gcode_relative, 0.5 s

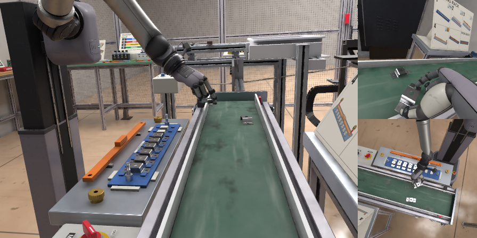R 551 -259 962, 37 31 -88, 66 -76 0, 31, tips 13 10 105, 12 70 105, 5 38 53, -9 36 47. Base. Camera 619 -1103 1138, -17 95 -26, 99 16 -5

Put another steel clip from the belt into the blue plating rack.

G91 G1 X-63.2 Y12.2 Z-16.4 A-0.1 B0.2 C19.3 S15.2
